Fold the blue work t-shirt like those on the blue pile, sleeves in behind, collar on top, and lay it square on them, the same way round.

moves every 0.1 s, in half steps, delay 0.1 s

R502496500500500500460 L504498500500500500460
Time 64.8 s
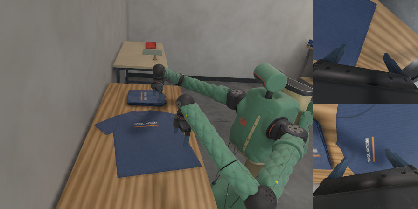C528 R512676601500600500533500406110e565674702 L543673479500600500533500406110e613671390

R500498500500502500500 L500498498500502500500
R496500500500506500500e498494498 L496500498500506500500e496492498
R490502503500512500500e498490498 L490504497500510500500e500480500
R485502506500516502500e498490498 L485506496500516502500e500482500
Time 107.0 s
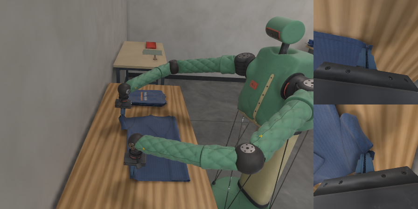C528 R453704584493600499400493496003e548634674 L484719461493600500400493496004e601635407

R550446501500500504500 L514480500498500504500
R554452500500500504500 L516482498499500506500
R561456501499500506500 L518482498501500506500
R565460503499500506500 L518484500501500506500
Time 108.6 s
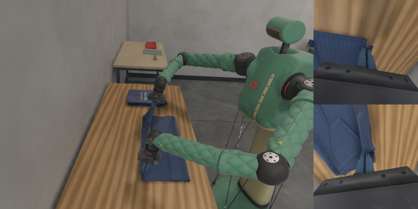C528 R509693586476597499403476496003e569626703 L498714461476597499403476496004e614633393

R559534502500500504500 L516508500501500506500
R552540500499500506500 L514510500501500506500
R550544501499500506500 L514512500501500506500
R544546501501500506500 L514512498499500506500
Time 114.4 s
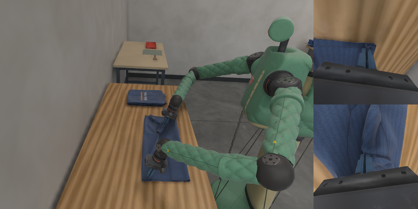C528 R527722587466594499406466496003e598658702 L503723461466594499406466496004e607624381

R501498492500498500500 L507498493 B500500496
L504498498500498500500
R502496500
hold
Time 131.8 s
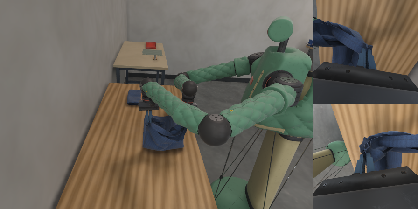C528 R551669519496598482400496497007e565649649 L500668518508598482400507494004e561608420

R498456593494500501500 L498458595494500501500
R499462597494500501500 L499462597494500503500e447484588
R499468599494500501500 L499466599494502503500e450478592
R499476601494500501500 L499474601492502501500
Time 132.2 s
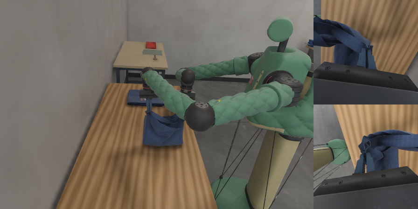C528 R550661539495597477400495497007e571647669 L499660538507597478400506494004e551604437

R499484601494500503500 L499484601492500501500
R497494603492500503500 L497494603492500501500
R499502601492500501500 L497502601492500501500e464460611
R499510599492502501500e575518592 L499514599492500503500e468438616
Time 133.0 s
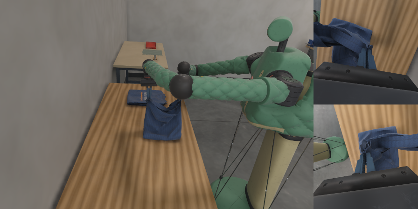C528 R549667585493593465400492499007e602654709 L497667583505594465400504494004e538595481

R497546587494500503500 L497546587494500501500e491536616
R497550583492502501500 L499548583494502503500
R499552583492502501500 L499550583492502503500
R499556581494500503500 L499556579492500503500
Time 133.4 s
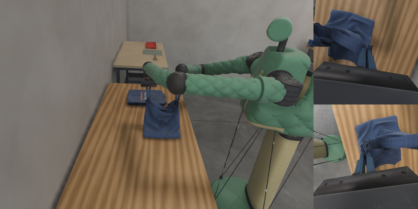C528 R548678603491591460400491500007e621655723 L496678601505592460400503495004e537601503

R499560581494500503500 L499560579494500503500
R498562577494502503500 L498562575496502502500e517546615
R498564573494502501500 L500564570494502503500
R500568570494500501500 L499568568494500503500
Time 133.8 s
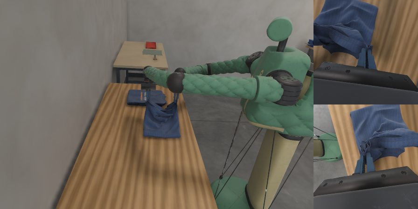C528 R547692620490589456401490501007e639655732 L496692618504590456400502495004e540609524

R499572568494500503500 L499572566494500501500
R499568561494502503500 L498568559496502500500
R498566555 L500566552496502502500
R499562546496500500500 L501562546
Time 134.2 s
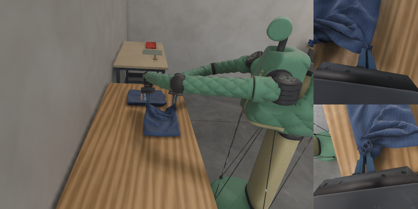C528 R547708633489587453401489502007e651655737 L495707631504588452400501495004e547621545

R500554540496500500500 L500554540496500502500
R500544532 L499544530
R501538526498502502500 L503538524498502502500
R500528518 L502528514
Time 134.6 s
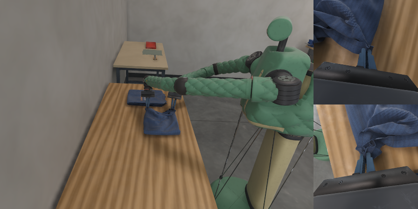C528 R547718640488586450401488503007e656655738 L495717638503587450400501495004e555629559

R502520514 L503520510
R501508506500500500500 L502508504500500500500
hold
hold
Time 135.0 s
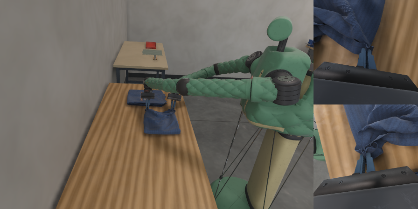C528 R547720641489586450401488503007e657656738 L495719639503587450400501495004e558632563

hold
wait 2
R502496496
hold
hold
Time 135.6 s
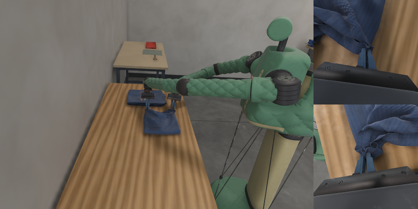C528 R547720641488586450401488503007e657656738 L495719639503587450400501496004e558632563

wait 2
R502498496 L503496494
R501498494 L505496491 B500498500
R503496492 L505496491 B501497500
R503496492 L505498491 B501497500
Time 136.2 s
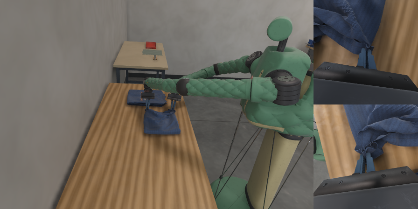C528 R547720641488586450401488503007e657656738 L495719639503587450400501496004e557632562

R503498492 L503498490 B501497500
R503496488 L504496485 B502495500
R504496485 L504494483 B502494500
R502498486 L504498483 B502494500
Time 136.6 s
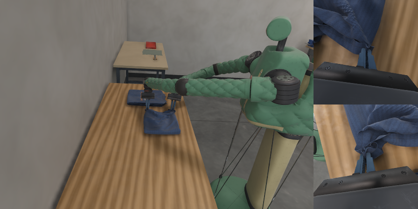C528 R547720641489586450401488503007e656657740 L495719639503587450400501496004e555632561

R504498483 L506498483 B502493500
R504496483 L506496481 B502493500
R506496481 L506496479 B502492500
R506496479 L506496479 B503491500
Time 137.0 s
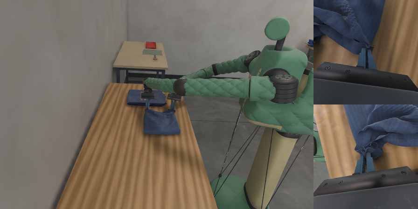C528 R547720641488586450401488503007e654658742 L495719639503587450400500496004e552631560

R506496479 L506496477 B503490500
R504498477 L505498475 B503490500
R505498475 L507496475 B503489500
R505498473 L507496475 B504489500
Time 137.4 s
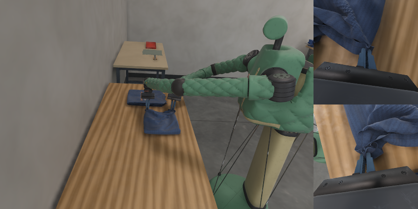C528 R546720641488586450401488503007e652660745 L495719639503587450400501496004e548631558

R507496473 L507496473e500502496 B504488500
R507496471 L507498471 B504487500
R507498473 L507496469 B504487500
R507498469 L507496469 B504486500
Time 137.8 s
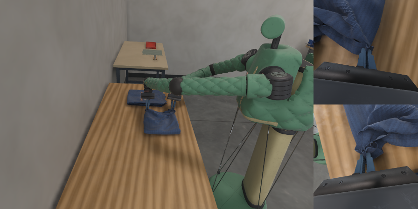C528 R546720641488586450401488503007e649662749 L495719639503587450400500496004e544629557

R506496467 L506496467 B504486500
R507496469e481510488 L509496469 B505486500
R506498467 L508498467 B505485499
R506498467 L506498467 B504485500
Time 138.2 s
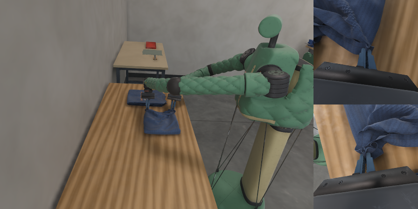C528 R546720641488586450401488503007e645664753 L495719639503587450400501496004e541629556

R510498465 L508498465 B505484500
R510496465 L508494465 B505484500
R506498465 L508496465e495500489 B505484500
R506498465 L508498463 B505483500
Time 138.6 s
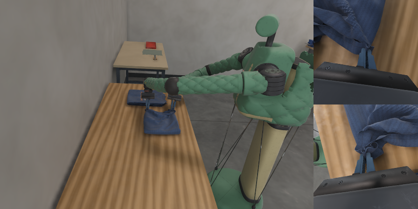C528 R547720641488586450401488503007e641667758 L495719639503587450400501496004e537627555

R508496463 L508496463 B505483500
R508496465 L506496465 B505484500
R508496461 L508496463 B506483500
R508498461 L508498461 B506482500
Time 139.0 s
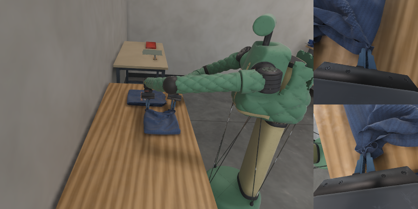C528 R546720640488586450401488503007e637671762 L495719639502587450400500496004e534626554

R508498463 L508498463 B505482500
R508498465 L508496463 B505483500
R510496463 L510496463 B505483500
R508498463 L508496461 B505483500
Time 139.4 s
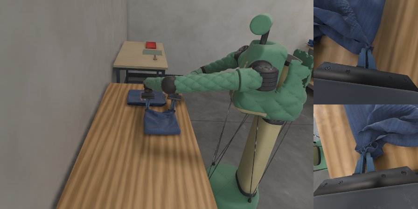C528 R547720641488586450401488503007e632674766 L495719639502587450400500496004e532626553

R506498463 L508498465e498500486 B505483500
R506498463 L506498463 B505483500
R508498465 L508498465 B505484500
R508496465 L508496463 B506484500
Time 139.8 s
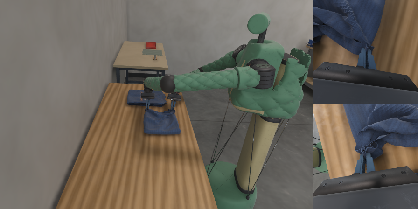C528 R547720641488586450401489503007e628678769 L495719639503587450400500496004e530624554

R508496463 L508496465 B506484500
R506498465 L506496465 B505484500
R508498465 L506498465 B504484500
R508496465 L508496467 B505484500
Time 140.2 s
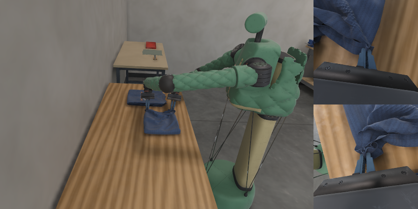C528 R546720640489586450401489503007e623681772 L495719639503587450400501496004e529624553

R509496469 L509496469 B505485500
R506498467 L506496467e500496484 B504485500
R507498469 L506498467e500498486 B504486500
R507498471 L507496469 B505486500
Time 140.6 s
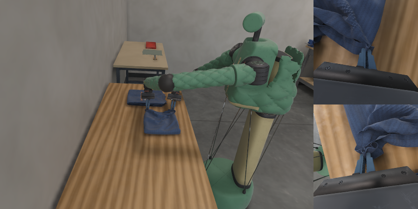C528 R547720641488586450401488503007e619684774 L495719639503587450400500496004e528622554

R507498469 L507498471 B504486500
R505498471 L505498473 B504487500
R507496473 L507496473 B504488500
R507496475 L505496475 B504488500
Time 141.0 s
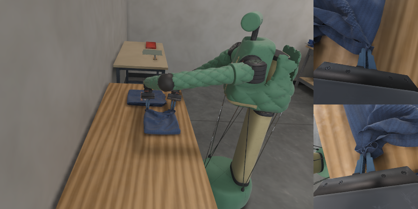C528 R546720641488586450401488503007e616686776 L495719639503587450400500496004e527622554

R505498475 L505498475 B503489500
R506498477 L505498475 B503490500
R506498477 L508498477 B503490500
R506498479 L506496479 B503491500
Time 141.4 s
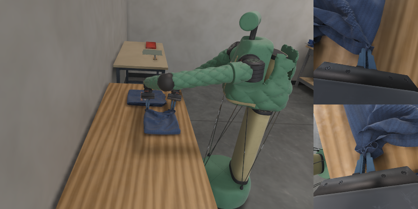C528 R547720641488586450401489503007e613688777 L495719639503587450400501496004e527622554

R504498481 L504498481 B503492500
R504498481 L504498481 B502492500
R504498483 L504498483 B502492500
R504496485 L505496487 B502494500
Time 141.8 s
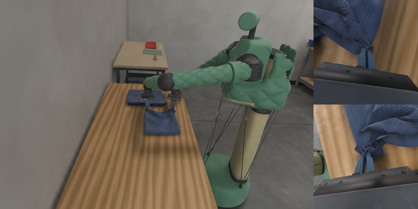C528 R547720641488586450401488503007e611689778 L495719639503587450400501496004e527621554

R505496487 L503496488 B502495500
R503498488 L503498488 B501495500
R503498490 L503498490 B501495500
R503498492 L505498491 B501497500
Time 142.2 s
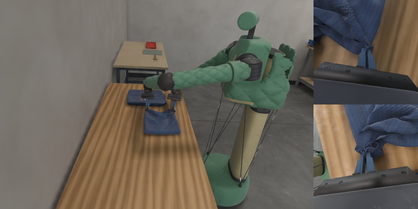C528 R547720641488586450401488503007e610690779 L495719639503587450400501496004e527621555

R503498494 L503496494 B501498500
L501496494e497502512 B501498500
R502498496
L502498498
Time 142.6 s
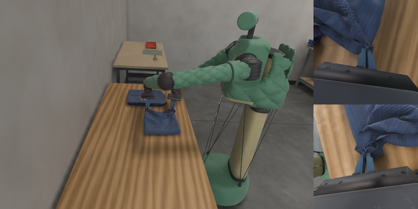C528 R546720641488586450401488503007e609691779 L495719639503587450400501496004e526620555

hold
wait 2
R502498498500500500540 L502498498500500500540
R502498500500498502540 L502498498500500502540
R502498500500498502540 L502496498500500502540
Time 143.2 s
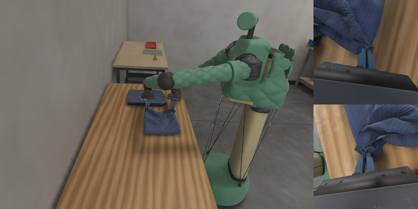C528 R546720641488586450401488503007e609691779 L495719639502587450400500496016e526620555

R502498498500500500540 L502496500500500500540
R502496498500500500533 L502496500500500500522
hold
L502498498
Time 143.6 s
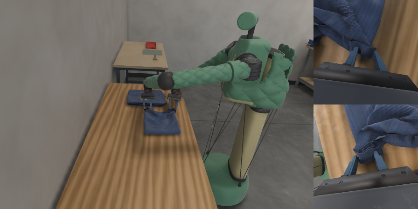C528 R546720641488586450401488502052e609691779 L495719639502587450400500496049e526620555

hold
R502494502 L502494502
R501490506 L501488506
R501484510 L501482512502498500500
